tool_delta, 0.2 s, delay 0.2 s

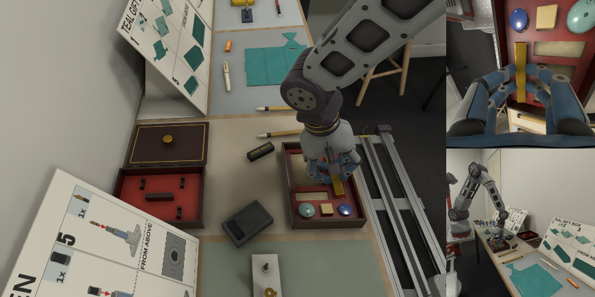R 193 534 349, 32 95 -3, -95 32 -1, 12, tips 19 -13 146, 18 15 147, -18 14 146, -18 -14 146. Base. Camera 566, -6 78 62, 100 8 0

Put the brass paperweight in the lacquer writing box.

R501501500500501500503t500498499i500501500m500502500r500498499 B500500500
